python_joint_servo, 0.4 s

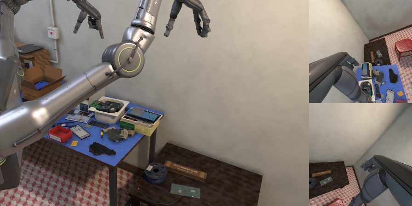R joints 112 6 46 11 -116 27, 739 33 818, 0 0 -100, 100 0 0, 114, tips 18 -13 147, 25 124 148, 5 125 149, -15 125 145, -33 123 122. L joints 25 120 105 118 -78 5, 450 535 688, -13 13 -98, -96 24 16, 83, tips 18 13 147, 18 -123 148, 7 -52 88, -12 -48 79, -26 -47 71. Torso joints 842. Camera 302 -856 1054, 31 82 -48, 94 -32 7
right.servo_j([1.947, 0.098, 0.797, 0.196, -2.026, 0.468])
right.gripper.move(0.114)
right.move_thumb(0.018, -0.013, 0.147)
right.move_index(0.025, 0.124, 0.148)
right.move_middle(0.005, 0.125, 0.149)
right.move_ring(-0.015, 0.125, 0.145)
right.move_little(-0.033, 0.123, 0.122)
left.servo_j([0.440, 2.090, 1.836, 2.059, -1.360, 0.082])
left.gripper.move(0.083)
left.move_thumb(0.018, 0.013, 0.147)
left.move_index(0.018, -0.123, 0.148)
left.move_middle(0.007, -0.052, 0.088)
left.move_ring(-0.012, -0.048, 0.079)
left.move_little(-0.026, -0.047, 0.071)
torso.move(0.842)

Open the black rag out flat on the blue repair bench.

right.servo_j([1.945, 0.098, 0.802, 0.196, -2.029, 0.468])
left.servo_j([0.377, 1.890, 1.893, 1.883, -1.362, -0.013])
left.gripper.move(0.082)
left.move_index(0.018, -0.124, 0.148)
left.move_little(-0.025, -0.047, 0.071)
